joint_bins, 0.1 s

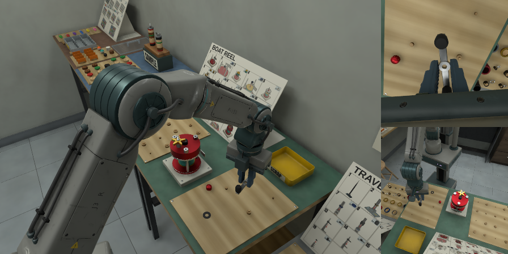R joints -30 38 -6 89 5 54 -11, 569 239 96, -1 0 -100, 54 -84 -1, 17. Torso joints 480. Camera 266 -257 731, 23 76 -61, 94 -33 -5

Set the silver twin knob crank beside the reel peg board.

131 132 124 126 131 127 136 0 128
